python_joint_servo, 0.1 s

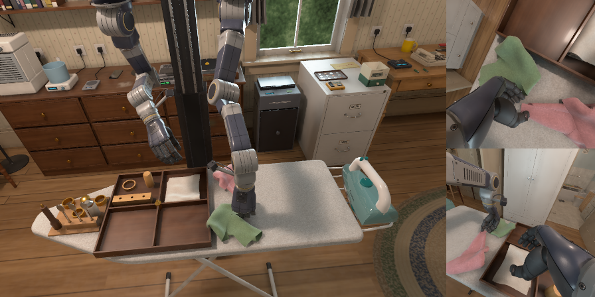R joints 23 -20 -31 116 14 -53 5, 391 -34 1043, 8 47 -88, 99 4 11, 50, tips 15 14 124, 21 79 125, 4 80 125, -13 80 122, -27 82 109. L joints -15 47 38 33 -29 -78 -28, 524 181 908, -59 25 -77, -70 30 64, 26, tips 15 -26 125, 21 -67 125, 4 -67 125, -13 -68 122, -28 -70 109. Torso joints 795. Base. Camera 1123 97 1649, -77 3 -64, 8 100 -5
right.servo_j([0.393, -0.343, -0.546, 2.025, 0.251, -0.933, 0.088])
right.gripper.move(0.050)
right.move_thumb(0.015, 0.014, 0.124)
right.move_index(0.021, 0.079, 0.125)
right.move_middle(0.004, 0.080, 0.125)
right.move_ring(-0.013, 0.080, 0.122)
right.move_little(-0.027, 0.082, 0.109)
left.servo_j([-0.268, 0.818, 0.657, 0.583, -0.500, -1.361, -0.484])
left.gripper.move(0.026)
left.move_thumb(0.015, -0.026, 0.125)
left.move_index(0.021, -0.067, 0.125)
left.move_middle(0.004, -0.067, 0.125)
left.move_ring(-0.013, -0.068, 0.122)
left.move_little(-0.028, -0.070, 0.109)
torso.move(0.795)
base.move(0.000, 0.000, 0.000)

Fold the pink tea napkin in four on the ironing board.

right.move_thumb(0.015, 0.015, 0.124)
right.move_middle(0.004, 0.079, 0.125)
left.servo_j([-0.276, 0.806, 0.660, 0.608, -0.495, -1.371, -0.491])
